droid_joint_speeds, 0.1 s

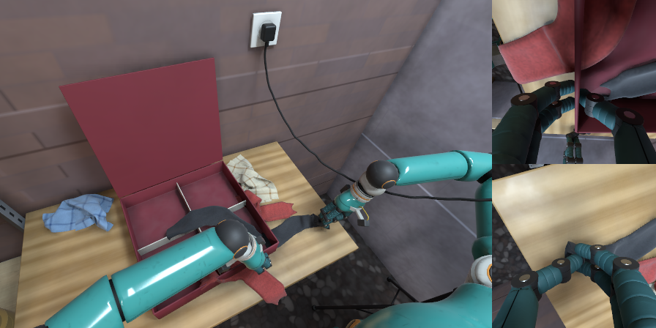R joints 101 86 -66 134 94 -69 -4, 412 -163 777, 5 27 -96, 24 93 28, 0, tips 0 1 140, 12 9 147, -12 9 147. L joints 117 80 -83 134 97 -55 -100, 399 91 789, 1 -42 -91, 100 3 0, 0, tips 0 10 145, 12 -5 145, -12 -3 145. Torso joints 304. Base. Camera 224 278 1447, 56 -34 -75, -43 -90 8

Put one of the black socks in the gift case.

[0.02, -0.11, -0.03, 0.02, -0.11, -0.09, 0.13, 1.00, 0.000, -0.094, 0.068, 0.000, 0.085, 0.055, 0.000, 0.092, 0.054, 0.00, -0.01, 0.00, 0.00, 0.00, 0.00, 0.01, 1.00, 0.000, 0.000, 0.000, 0.000, 0.000, 0.000, 0.000, 0.000, 0.000, 0.000, 0.000, 0.000, 0.00]
